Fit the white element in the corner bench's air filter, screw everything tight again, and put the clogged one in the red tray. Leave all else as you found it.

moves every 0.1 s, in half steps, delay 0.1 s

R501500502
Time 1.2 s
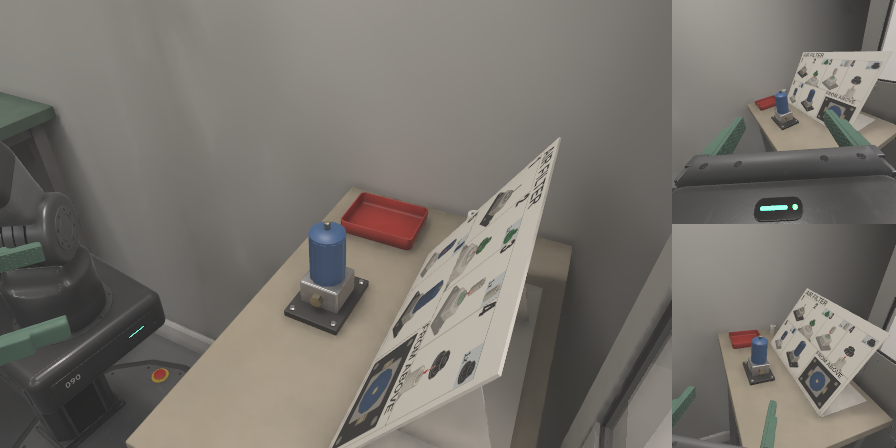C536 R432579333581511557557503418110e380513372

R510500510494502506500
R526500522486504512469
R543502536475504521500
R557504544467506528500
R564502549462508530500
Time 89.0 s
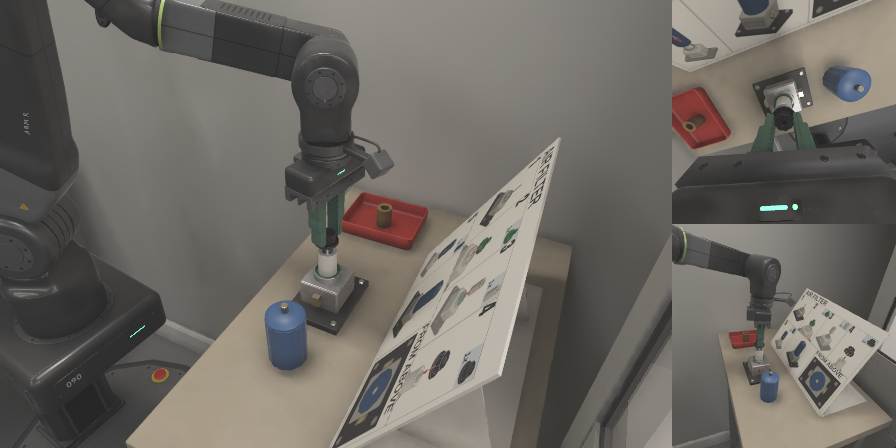C536 R496606386500600500437500422025e412514403

hold
R500502500500478500500
R500506500500458500500
R500508500500448500500
R500508500500450500500
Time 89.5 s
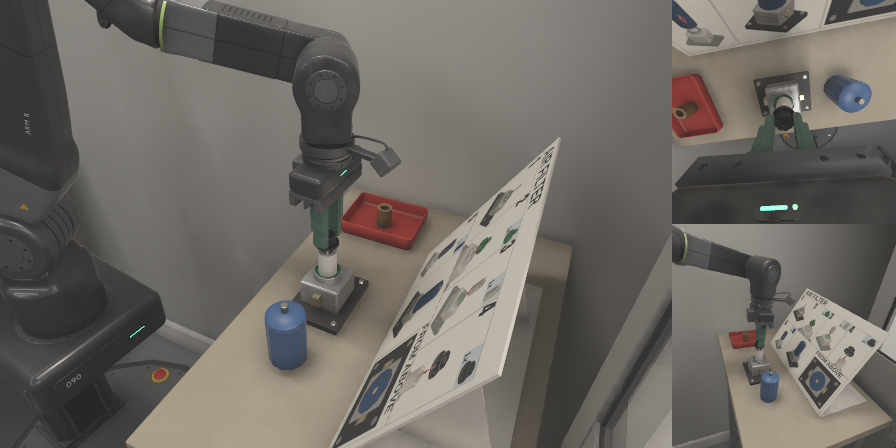C536 R497607386499600500463500407025e413514403

R499508498500466500500
R497508499502484499500
R497504499
R497500499500498500500
hold
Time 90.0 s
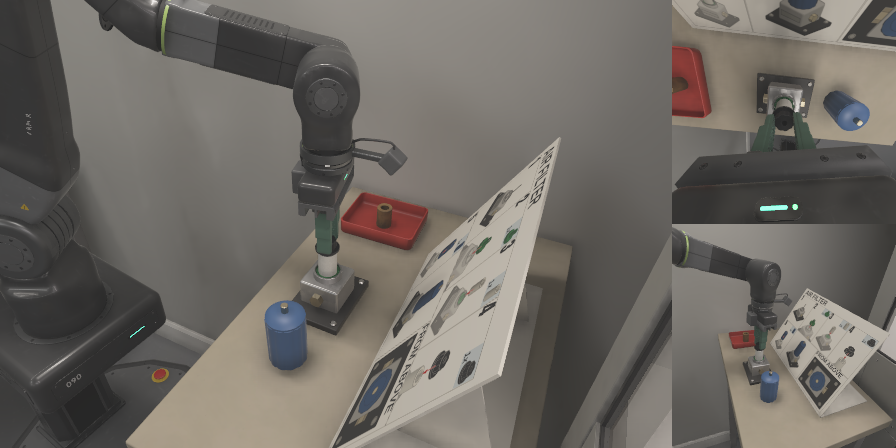C536 R497608385500600500474500403025e413514403

hold
R497500499500550500500
R497500499500600500500
R497500499500620500500
R497500499500620500500
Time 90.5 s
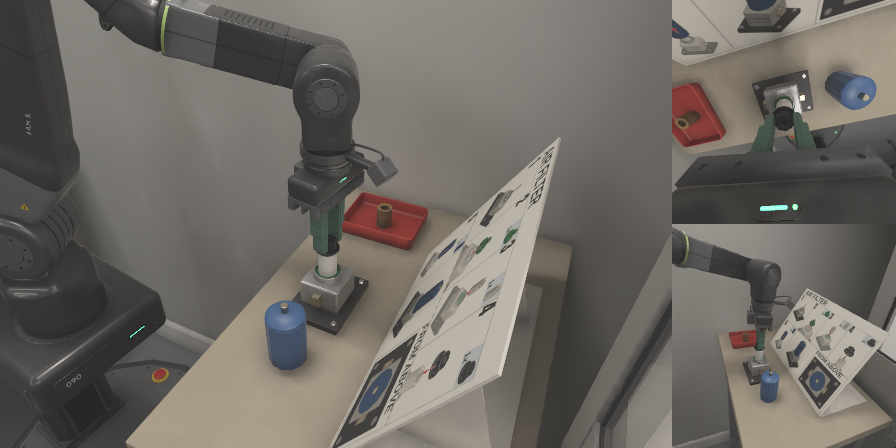C536 R497608385500600500419500441025e413514403

R497500499500620500500
R497500499500620500500
R497500499500622500500
R497500499500622500500
R497500499500620500500
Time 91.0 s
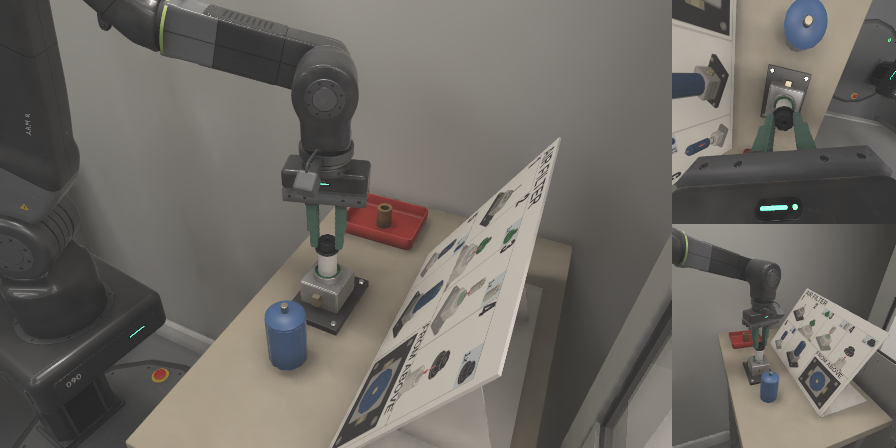C536 R497608385500600500407500537025e413514403

R498500501500620500500
R498500501500622500500
R498500501500622500500
R498500501500620500500
R498500501500620500500
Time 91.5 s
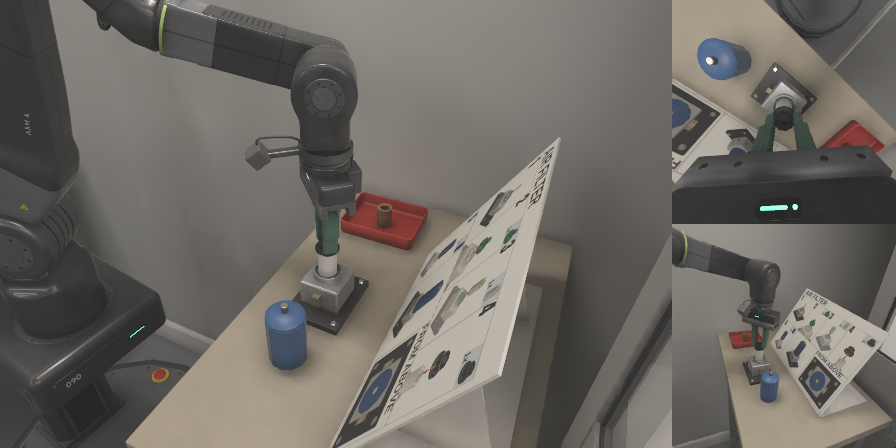C536 R497609386500600500492500600025e413514403

R498500501500620500500
R498500501500622500500
R498500501500622500500
R498500501500620500500
R498500501500620500500
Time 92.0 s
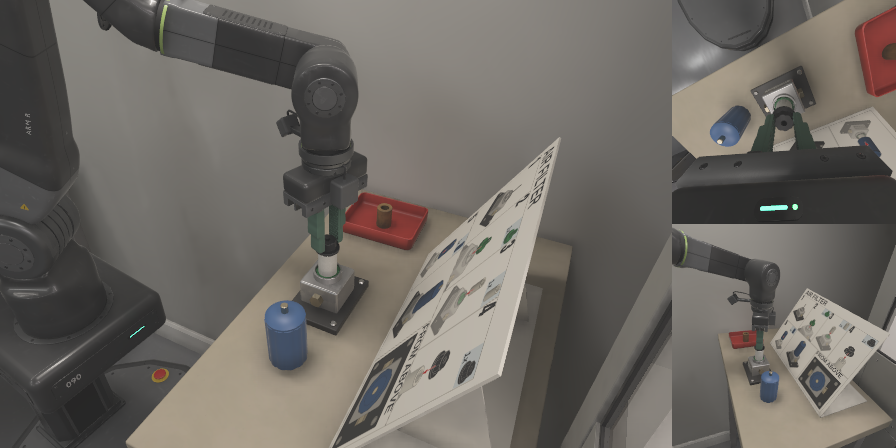C536 R497609386500600500586500551025e413514403

R498500501500622500500
R500500500500622500500
R499500498500620500500
R499500498500620500500
R499500498500622500500
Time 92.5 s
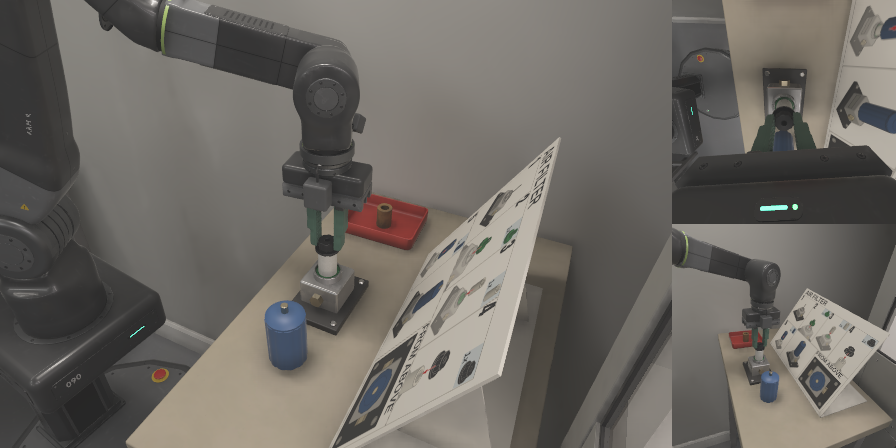C536 R497609386500600500584500446025e413514403

R497500499500622500500
R497500499500612500500
R497500499500570500500
R497500499500526500500
hold
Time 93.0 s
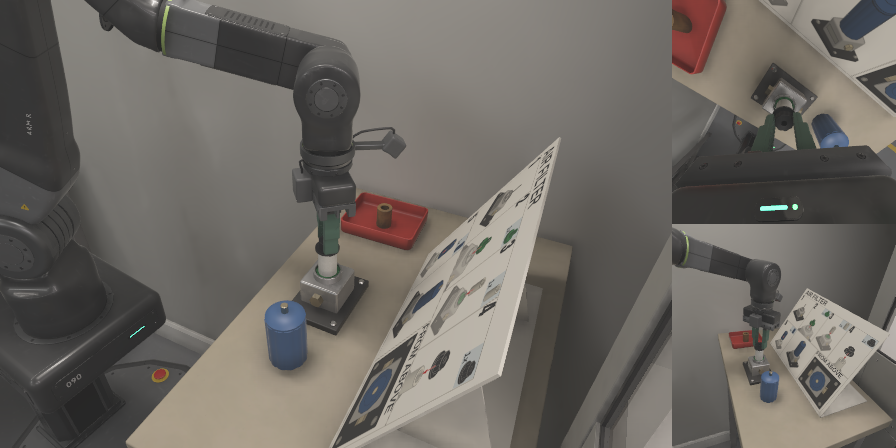C536 R497609386500600500523500403025e413514403

hold
R497500499500500500516
hold
hold
hold
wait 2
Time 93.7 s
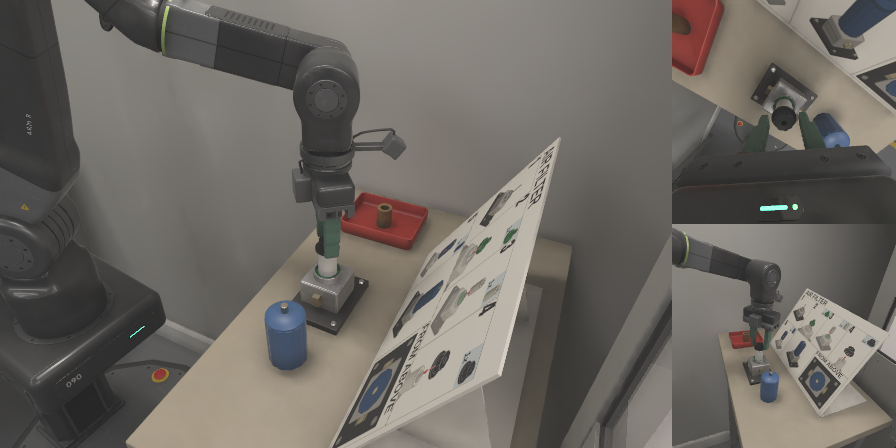C536 R497609385500600500523500403041e413514403

R498498501500492500500
R498498501500452500500
R498498501500406500500
R497498499500384500500
R497498499500380500500
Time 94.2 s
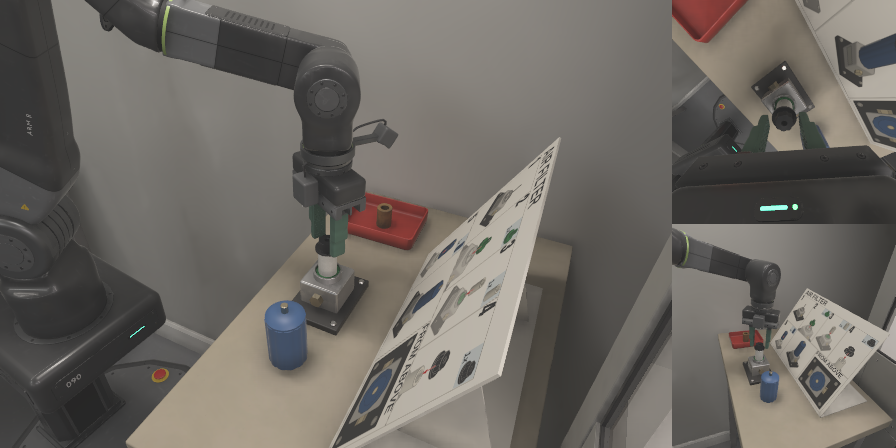C536 R497609386499600500572500430041e413514403

R497498499502380499500
R497498499502380499500
R497500499500380500500
R497500499500380500500
R497500499500380500500
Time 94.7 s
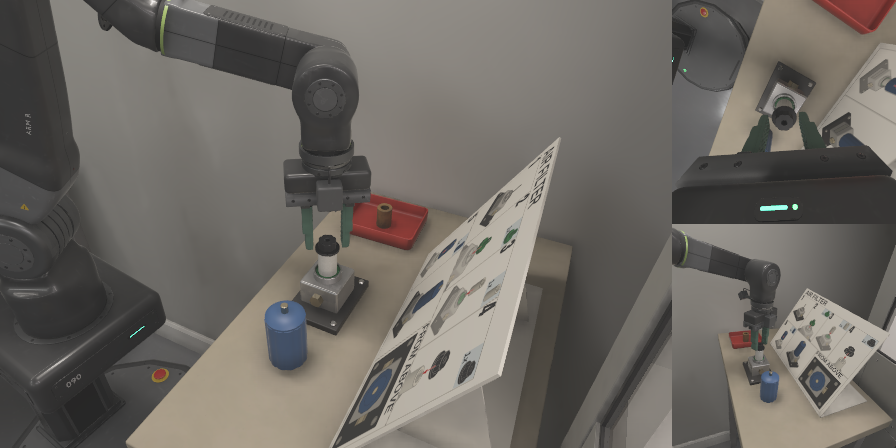C536 R497609386500600500594500533041e413514403

R499498498500380500500
R500498500500380500500
R498498501500380500500
R497498499500380500500
R497498499500380500500
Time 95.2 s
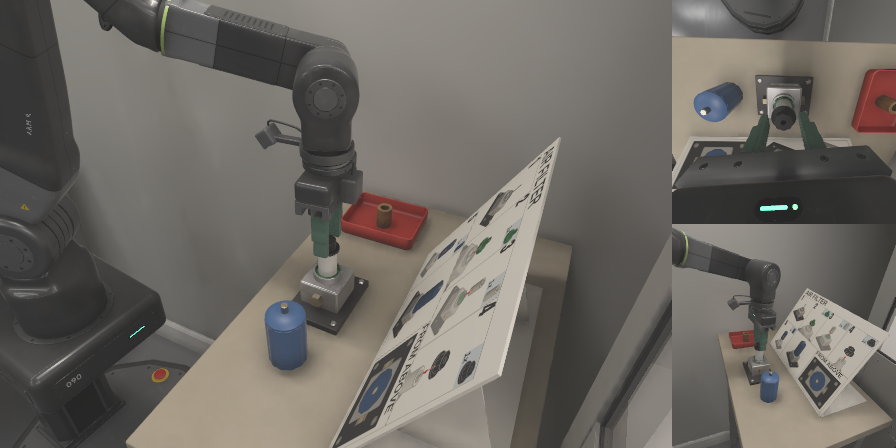C536 R497609386500600500513500599041e413514403

R497500499500380500500
R498500501500380500500
R497498499500380500500
R497498499500380500500
R497498499500380500500
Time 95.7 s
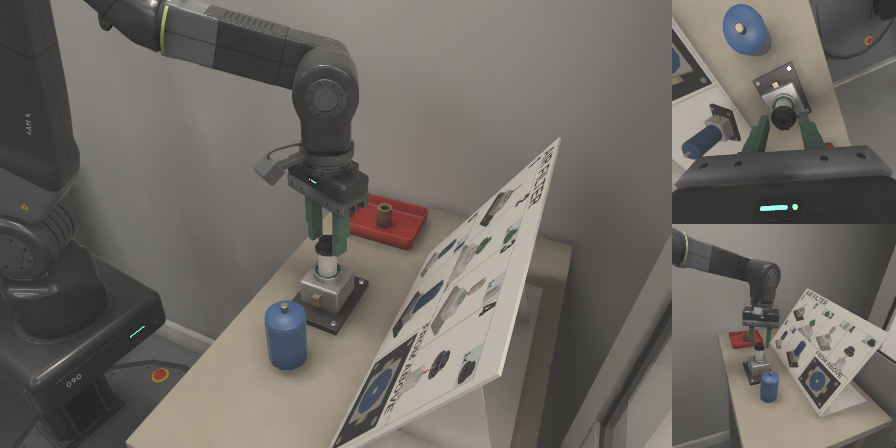C536 R497609386500600500417500556041e413514403

R498500501500380500500
R498500501500380500500
R497498499500380500500
R499498498500380500500
R499498498500380500500
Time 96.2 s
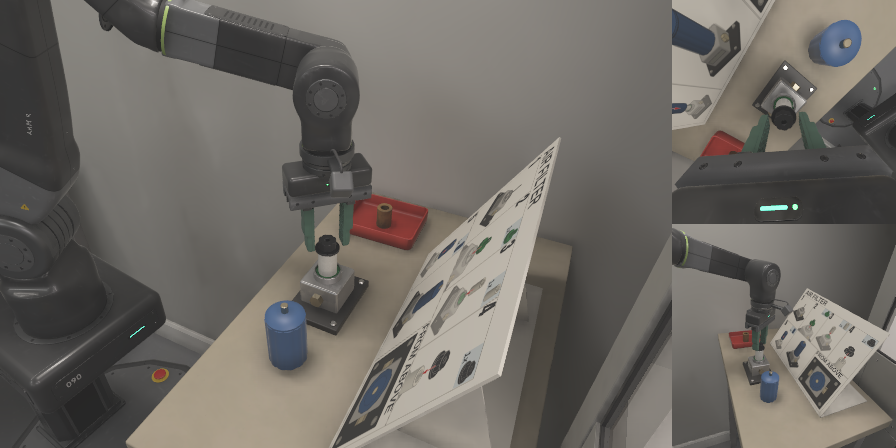C536 R497609386500600500419499441041e413514403

R497498499502380499500
R497498499502388499460
R497498499500430500500
R498500501500474500500
hold
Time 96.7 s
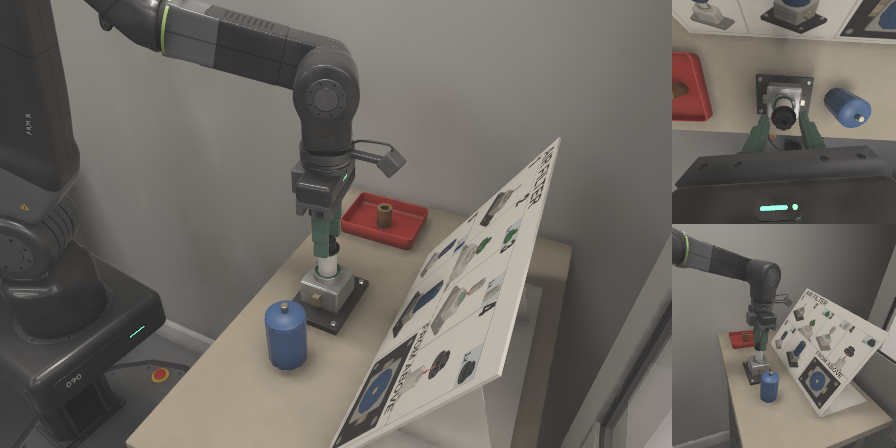C536 R497609386500600500471500404028e413514403

hold
hold
R497498499500508500500
R497498499500548500500
R497498499500594500500
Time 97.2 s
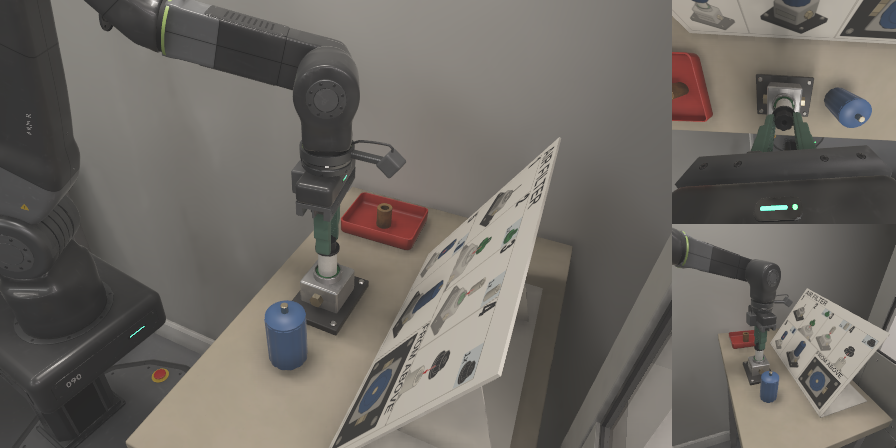C536 R497609386500600500449500414025e413514403

R497498499500616500500
R497498499500620500500
R497498499500620500500
R497498499500620500500
R497498499500620500500
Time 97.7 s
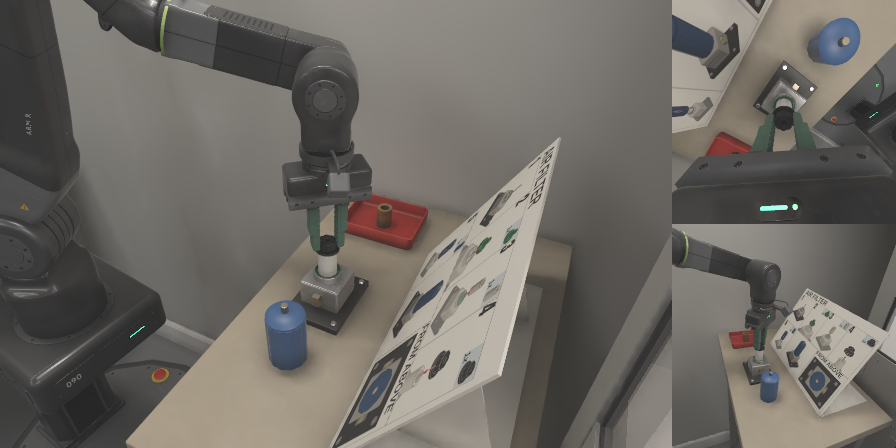C536 R497609386500600501400500496025e413514403

R497498499498620501500
R497498499500620500500
R497498499500620500500
R497498499500620500500
R497498499500620500500
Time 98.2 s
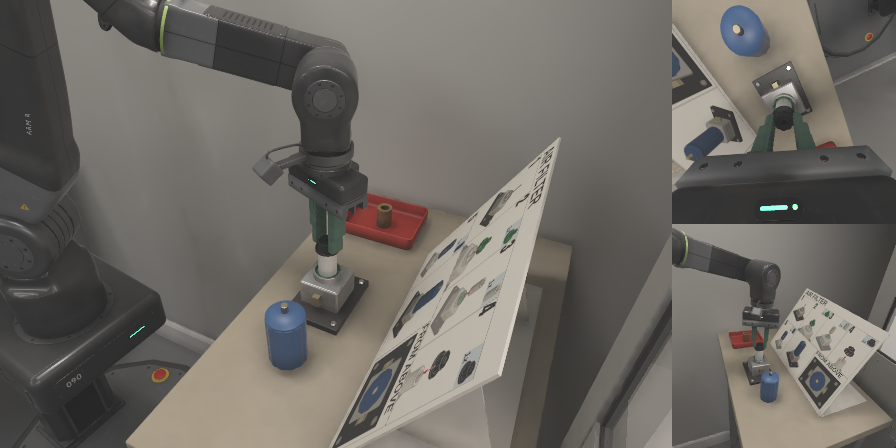C536 R497609386500600500451500587025e413514403

R497498499500620500500
R497498499500620500500
R497498499500620500500
R497498499500620500500
R497498499500620500500
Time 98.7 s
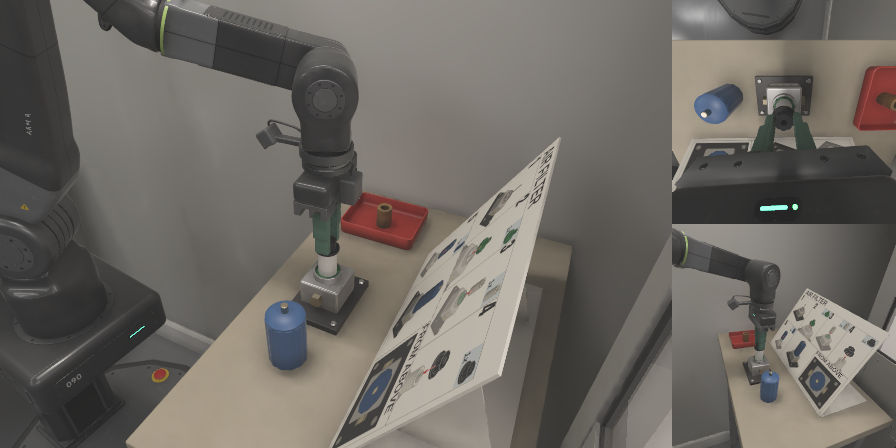C536 R497609385500600500556500583025e413514403

R497498499500620500500
R497498499500620500500
R497498499500620500500
R497498499500620500500
R497498499500620500500
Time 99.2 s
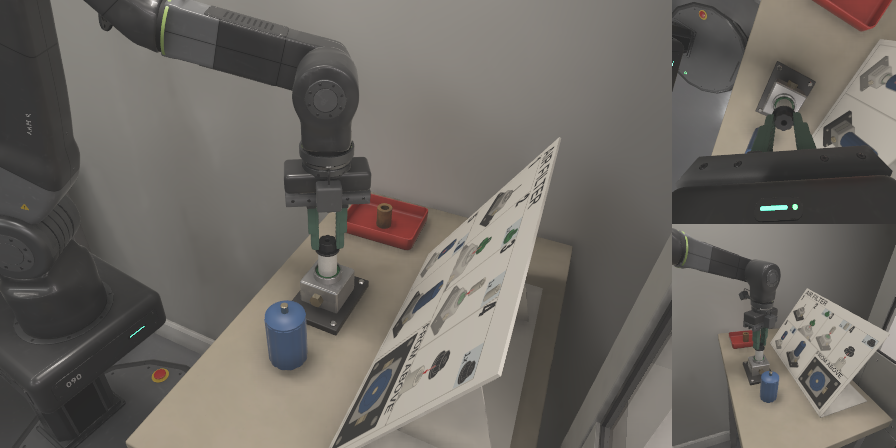C536 R497609385500600500599500487025e413514403

R497498499500622500500
R498498501500622500500
R498498501500620500500
R498498501500612500500
R497498499500570500500
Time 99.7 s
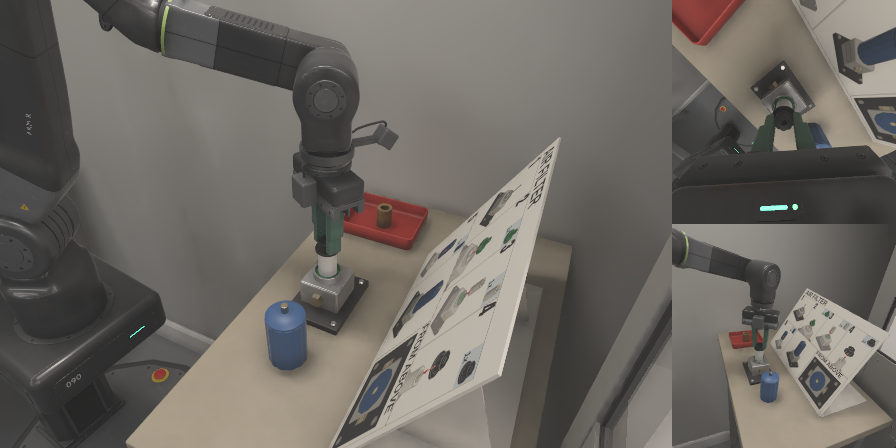C536 R497609386500600500534500406025e413514403

R497498499500526500500
hold
hold
R497498499500500500516
hold
hold
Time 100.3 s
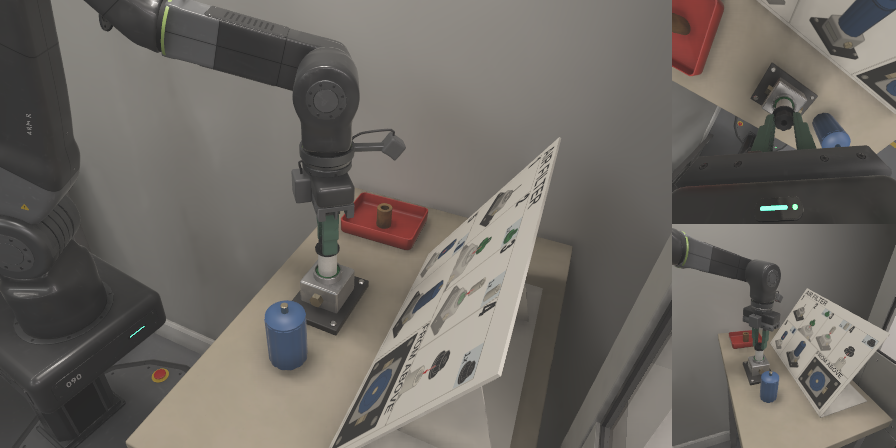C536 R497609385500600500523500403040e413514403

hold
R498498501500492500500
R498500501500450500500
R498500501500406500500
R497498499500384500500
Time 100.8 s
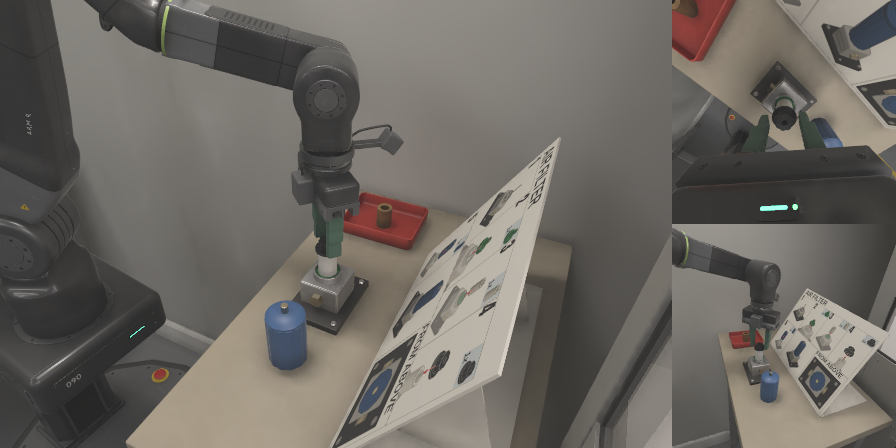C536 R497609386500600500555500416041e413514403

R497498499500380500500
R497498499500380500500
R499500498500380500500
R499498498502380499500
R497498499500380500500
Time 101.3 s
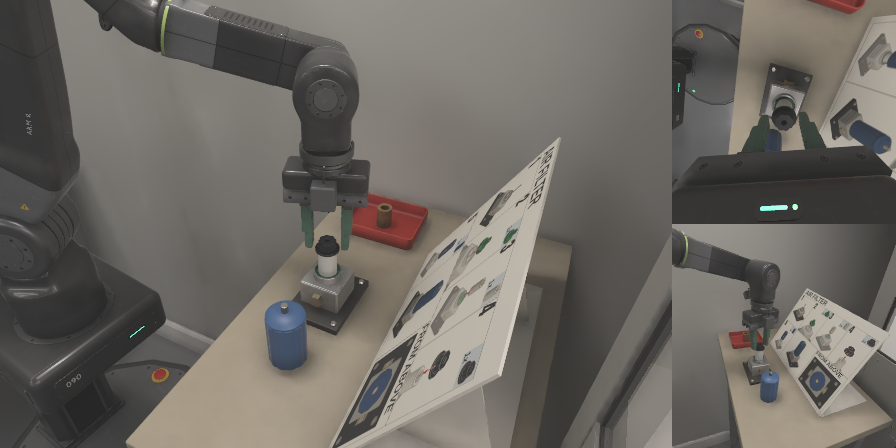C536 R497609385500600500599500512041e413514403

R498498501500380500500
R498500501500380500500
R497500499500380500500
R497498499500380500500
R497498499500380500500
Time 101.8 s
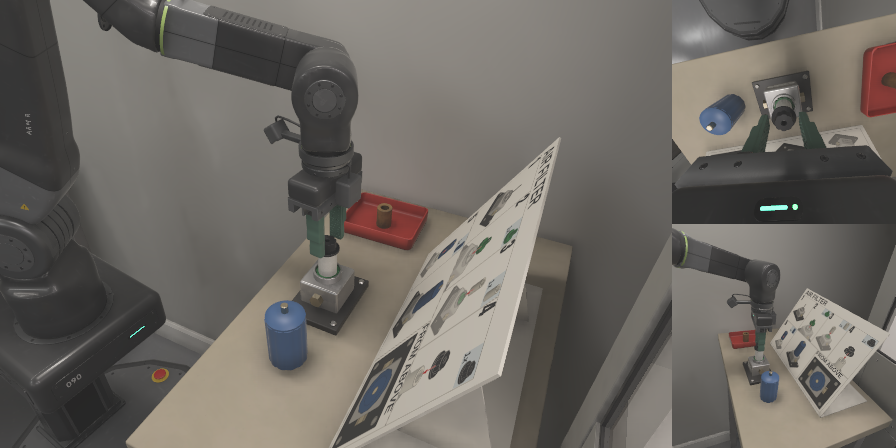C536 R497609386500600500534500594041e413514403

R497500499500380500500
R497500499500380500500
R500498500500380500500
R500498500500380500500
R497498499500380500500
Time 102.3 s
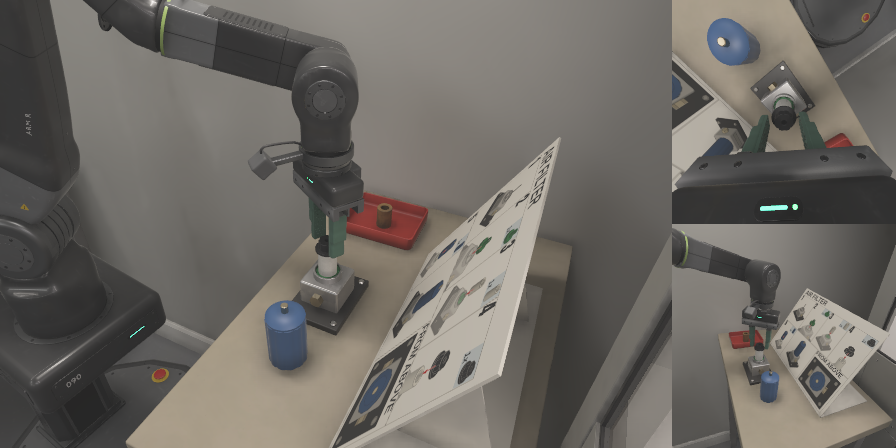C536 R497609386500600500424500564041e413514403

R497498499500380500500
R497498499500380500500
R498500501500380500500
R498498501500380500500
R497498499499380498500
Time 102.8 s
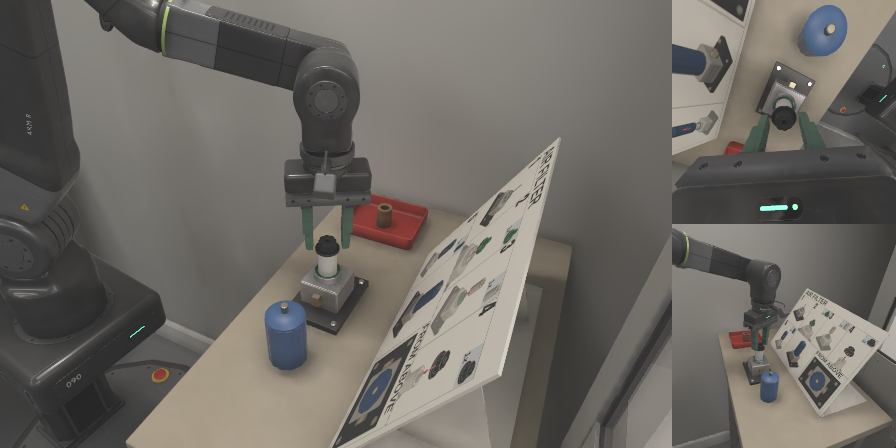C536 R497609386499600500404499471041e413514403

R497498499500380500500
R497498499500380500500
R499500498502388499460
R497498499502430499500
R497498499500474500500
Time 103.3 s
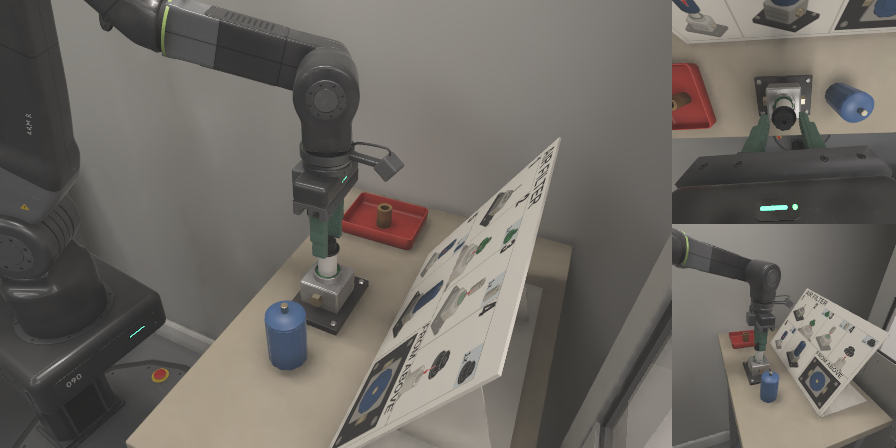C536 R497609385500600500469500405041e413514403

hold
hold
hold
R498500501500508500500
R498500501500550500500
R497500499500594500500
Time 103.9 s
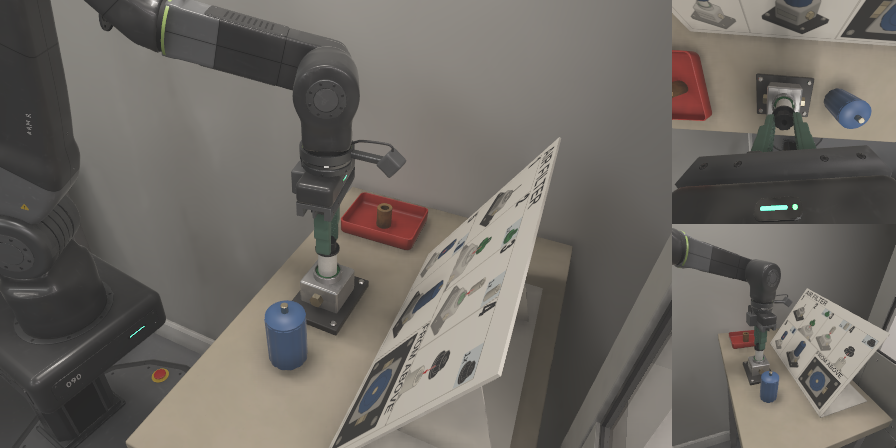C536 R497609386500600500465500406025e413514403

R497500499500614500500
R497500499500618500500
R497500499500620500500
R497500499500622500500
R497500499500620500500
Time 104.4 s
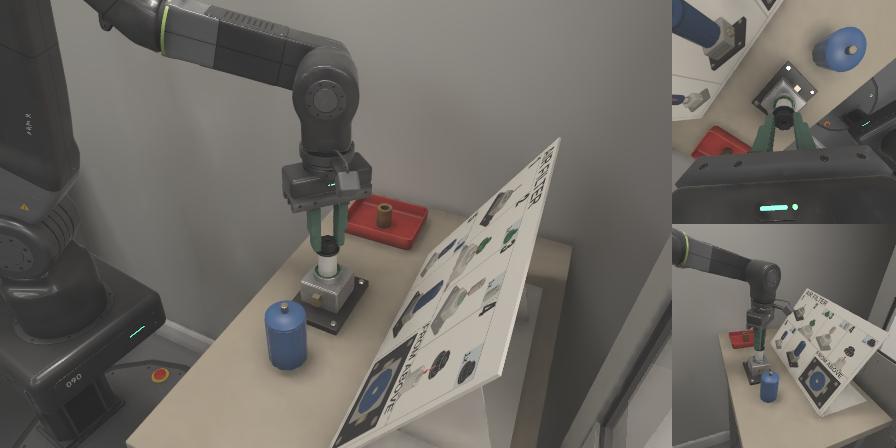C536 R497609386500600500400500496025e413514403

R497500499500620500500
R497500499500620500500
R497500499500620500500
R497500499500620500500
R497500499500620500500
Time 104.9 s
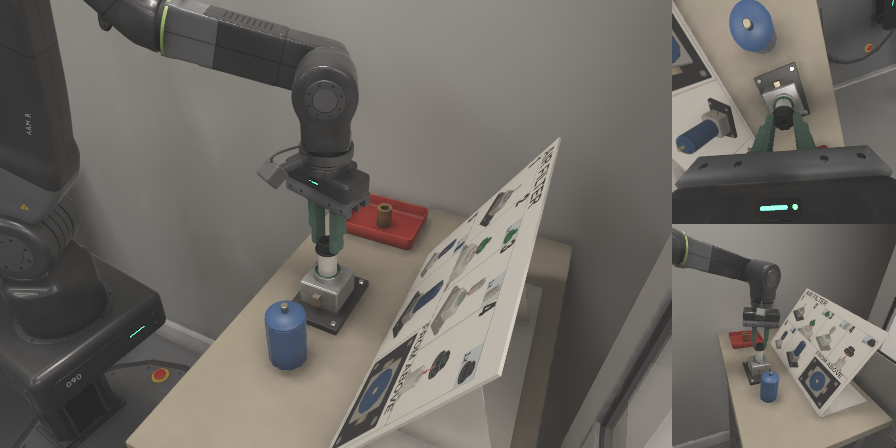C536 R497609386500600500451500587025e413514403

R497500499500620500500
R497500499500620500500
R497500499500620500500
R497500499500620500500
R497500499500620500500
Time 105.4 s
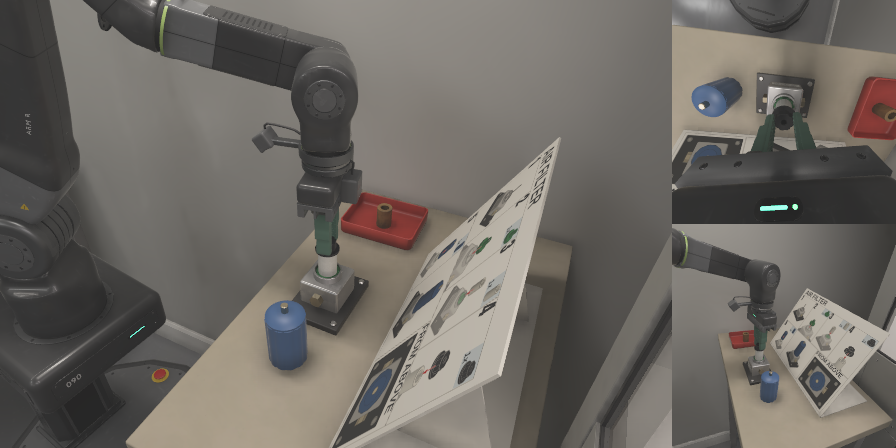C536 R497609385500600500556500583025e413514403

R497500499500620500500
R497500499500622500500
R497500499500622500500
R497500499500620500500
R497500499500620500500
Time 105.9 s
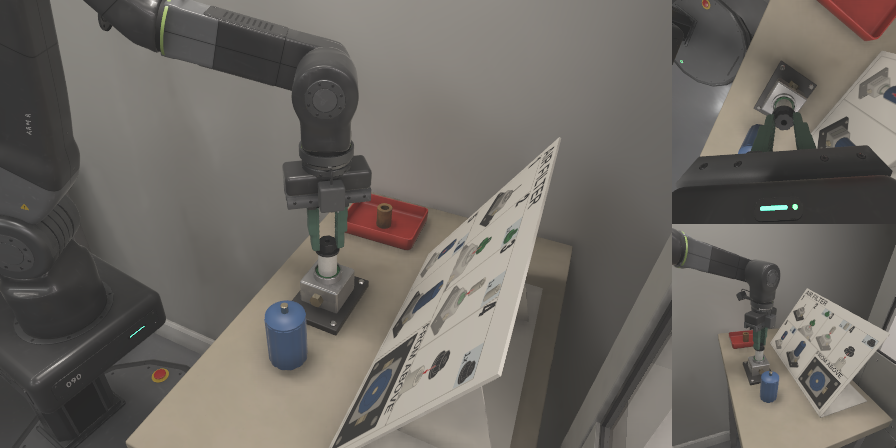C536 R497609385500600500600500497025e413514403

R498500501500620500500
R498500501500620500500
R498500501500620500500
R497500499500612500500
R497500499500570500500
